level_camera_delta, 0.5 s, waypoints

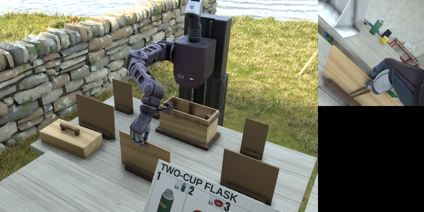R -58 726 995, 0 100 1, -54 1 -84, 0, tips 13 31 104, 18 43 105, 7 43 104, -10 43 102, -24 43 92. Base. Camera 893, 0 49 87, 100 -1 0

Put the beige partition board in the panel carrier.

R501456502500501500500t507541470i498477487m497489494r501493496l503497499 B500500500
